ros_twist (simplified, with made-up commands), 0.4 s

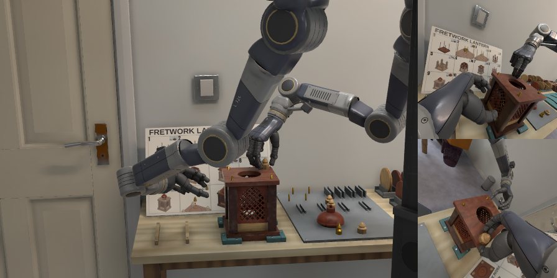R 487 -45 184, 1 -1 -100, 2 100 -1, 35, tips 14 22 124, 24 71 125, 6 71 125, -10 40 66, -22 39 59. L 502 165 144, -35 -80 -49, -84 51 -22, 51, tips 15 -14 125, 24 -80 126, 6 -80 126, -10 -40 66, -21 -39 59. Base. Camera -661 887 581, 82 -53 -21, -54 -84 -3

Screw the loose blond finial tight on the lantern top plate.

right_twist: {linear: {x: 0.001, y: 0.000, z: 0.002}, angular: {x: 0.00, y: 0.01, z: 0.99}}
right_gripper: {position: 0.035}
right_thumb: {thumb_x: 0.000, thumb_y: 0.000, thumb_z: 0.000}
right_index: {index_x: 0.000, index_y: 0.000, index_z: 0.000}
right_middle: {middle_x: 0.000, middle_y: 0.000, middle_z: 0.000}
right_ring: {ring_x: 0.000, ring_y: 0.000, ring_z: 0.000}
right_little: {little_x: 0.000, little_y: 0.000, little_z: 0.000}
left_twist: {linear: {x: 0.001, y: 0.000, z: -0.001}, angular: {x: 0.00, y: 0.00, z: 0.00}}
left_gripper: {position: 0.051}
left_thumb: {thumb_x: 0.000, thumb_y: 0.000, thumb_z: 0.000}
left_index: {index_x: 0.000, index_y: 0.000, index_z: 0.000}
left_middle: {middle_x: 0.000, middle_y: 0.000, middle_z: 0.000}
left_ring: {ring_x: 0.000, ring_y: 0.000, ring_z: 0.000}
left_little: {little_x: 0.000, little_y: 0.000, little_z: 0.000}
cmd_vel: {linear: {x: 0.000, y: 0.000}, angular: {z: 0.000}}
